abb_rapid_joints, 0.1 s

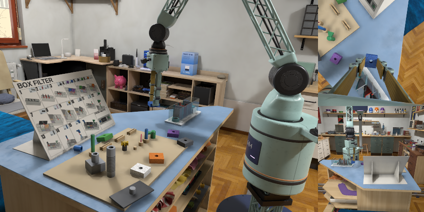R joints 22 28 124 1 27 -34, 600 -224 121, 2 0 -100, 20 -98 0, 46. Torso joints 31. Base. Camera 751 1014 465, -14 -95 -29, -99 13 6
MoveAbsJ [21.7,27.8,123.9,1.2,27.0,-34.1], vmax, fine, tool0;
g_MoveTo 45.6;
Set_torso [30.9];
Set_base [0.0,0.0,0.0];

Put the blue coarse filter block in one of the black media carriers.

MoveAbsJ [24.3,24.5,127.8,0.6,27.9,-19.2], vmax, fine, tool0;
g_MoveTo 33.8;
Set_base [0.0,0.1,0.0];
